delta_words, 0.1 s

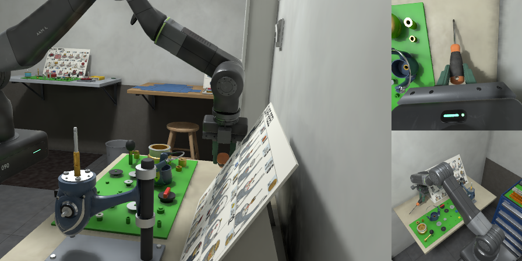R 88 290 837, 4 96 27, 99 0 -13, 31. Base. Camera 373, 1 25 97, 100 -5 0

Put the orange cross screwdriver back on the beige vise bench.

R left 3 down 25 near 13 tipnear 6 tipleft 1 close 30 B500500500
